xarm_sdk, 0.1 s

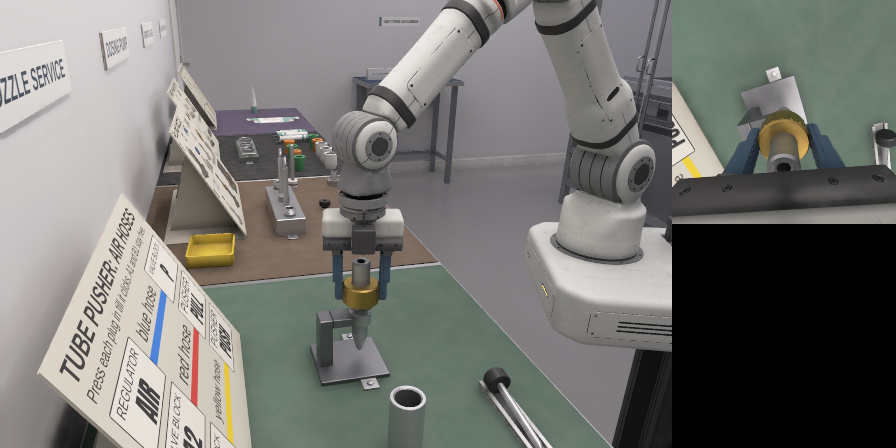R 488 316 126, 0 0 -100, -99 -15 0, 54. Base. Camera 425 1010 508, 13 -92 -37, -99 -14 0
arm.set_servo_cartesian([487.9, 316.2, 125.9, -179.9, 0.3, -81.6])
arm.set_gripper_position(416)
base.move(0.0, 0.0, 0.0)

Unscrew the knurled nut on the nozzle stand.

arm.set_servo_cartesian([487.9, 316.5, 125.3, -179.7, -0.2, -53.1])
arm.set_gripper_position(354)
